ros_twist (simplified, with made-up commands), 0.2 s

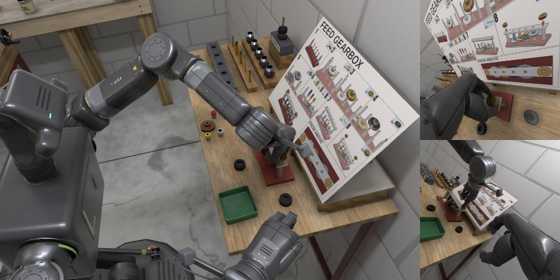R 518 -190 166, 37 34 -86, 64 58 50, 51, tips 15 14 124, 23 79 126, 6 79 125, -10 40 66, -21 39 59. L 602 54 108, 0 0 -100, -71 -71 0, 13, tips 15 -27 124, 15 -65 125, 7 -44 72, -10 -40 64, -21 -40 58. Base. Camera 404 -448 782, 2 67 -74, 98 -14 -10

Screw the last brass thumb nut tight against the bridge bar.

right_twist: {linear: {x: -0.002, y: 0.001, z: 0.001}, angular: {x: 0.00, y: 0.00, z: 0.00}}
right_gripper: {position: 0.051}
right_thumb: {thumb_x: 0.000, thumb_y: 0.000, thumb_z: 0.000}
right_index: {index_x: 0.000, index_y: 0.000, index_z: 0.000}
right_middle: {middle_x: 0.000, middle_y: 0.000, middle_z: 0.000}
right_ring: {ring_x: 0.000, ring_y: 0.000, ring_z: 0.000}
right_little: {little_x: 0.000, little_y: 0.000, little_z: 0.000}
left_twist: {linear: {x: -0.005, y: 0.000, z: 0.004}, angular: {x: 0.02, y: 0.01, z: -1.59}}
left_gripper: {position: 0.000}
left_thumb: {thumb_x: 0.001, thumb_y: -0.008, thumb_z: 0.000}
left_index: {index_x: 0.000, index_y: 0.000, index_z: 0.000}
left_middle: {middle_x: 0.000, middle_y: -0.001, middle_z: -0.012}
left_ring: {ring_x: 0.000, ring_y: 0.000, ring_z: -0.012}
left_little: {little_x: 0.000, little_y: 0.000, little_z: -0.008}
cmd_vel: {linear: {x: 0.000, y: 0.000}, angular: {z: 0.00}}
